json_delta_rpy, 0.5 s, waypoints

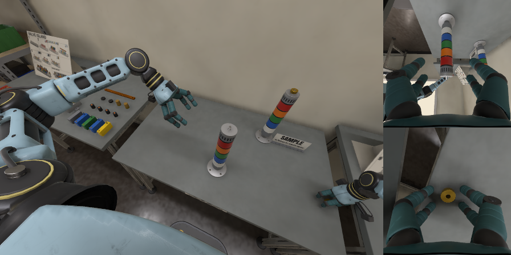R 505 -457 15, 1 -1 -100, -46 89 -1, 46, tips 19 -31 131, 19 31 131, -19 31 131, -19 -31 131. L 448 199 336, 3 -70 -72, 100 4 0, 80, tips 19 48 131, 19 -48 131, -19 -48 131, -19 48 131. Base. Camera 123 31 709, 57 26 -78, 41 -91 0

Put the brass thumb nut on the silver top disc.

{"right": {"position": {"x": -6.8, "y": -2.0, "z": -0.2}, "thumb": {"thumb_x": 0.0, "thumb_y": 0.6, "thumb_z": 0.2}, "index": {"index_x": 0.0, "index_y": -0.1, "index_z": 0.1}, "middle": {"middle_x": 0.0, "middle_y": 0.4, "middle_z": 0.0}, "ring": {"ring_x": 0.0, "ring_y": 0.2, "ring_z": 0.1}}, "left": {"position": {"x": 0.1, "y": 0.0, "z": 0.0}, "grip": 0.72, "index": {"index_x": 0.0, "index_y": 0.2, "index_z": 0.0}, "middle": {"middle_x": 0.0, "middle_y": -0.2, "middle_z": 0.0}, "ring": {"ring_x": 0.0, "ring_y": 0.2, "ring_z": 0.0}}, "base": {"forward": -0.1, "left": -0.1, "turn_left": 0.0}}
